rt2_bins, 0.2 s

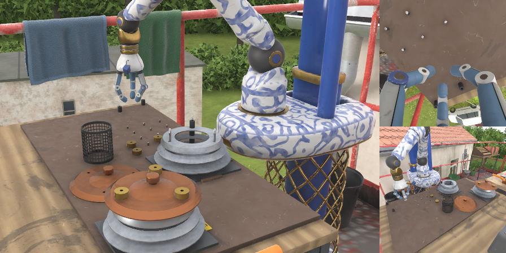R 384 -293 892, 1 2 -100, 50 -86 -1, 31, tips 0 -23 146, 21 12 147, -20 11 146. Base. Camera 955 1092 1361, -46 -81 -36, -87 50 0

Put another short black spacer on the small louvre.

0 131 91 121 127 128 128 201 128 128 128 128 128 128 128 128 128 128 128 128
